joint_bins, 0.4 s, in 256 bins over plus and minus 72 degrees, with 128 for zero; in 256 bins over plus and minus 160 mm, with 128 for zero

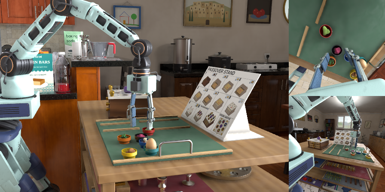R joints 35 43 4 80 -3 56 -76, 518 -315 82, 0 1 -100, 71 -71 0, 62. Torso joints 376. Base. Camera 283 -1374 376, 22 96 -17, 97 -23 1

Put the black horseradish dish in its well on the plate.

128 131 128 129 128 124 128 114 128 128 128 128
